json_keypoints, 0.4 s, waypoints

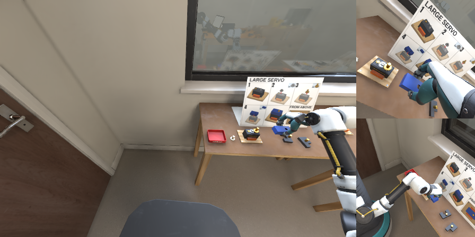R 518 -498 119, 0 0 -100, 100 1 0, 32, tips 15 22 124, 24 69 125, 7 69 125, -10 42 56, -22 41 51. Base. Camera 108 0 600, 68 6 -73, 7 -100 -1
{"arm": {"points": [517.6, -498.7, 238.9, 491.6, -498.7, 118.9, 543.6, -498.2, 118.9], "thumb": [15.3, 22.0, 124.3], "index": [23.6, 68.9, 125.0], "middle": [6.9, 69.1, 124.7], "ring": [-10.0, 42.3, 56.2], "little": [-21.7, 41.5, 51.3]}, "base": [0.0, 0.0, 0.000]}

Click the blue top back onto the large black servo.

{"arm": {"points": [536.1, -418.9, 238.8, 517.3, -418.9, 118.8, 554.6, -418.0, 118.8], "thumb": [18.2, 53.3, 114.2], "index": [21.6, 52.5, 120.2], "middle": [6.0, 53.6, 119.0], "ring": [-10.4, 41.8, 56.6], "little": [-21.0, 40.6, 52.0]}, "base": [0.0, 0.2, 0.000]}
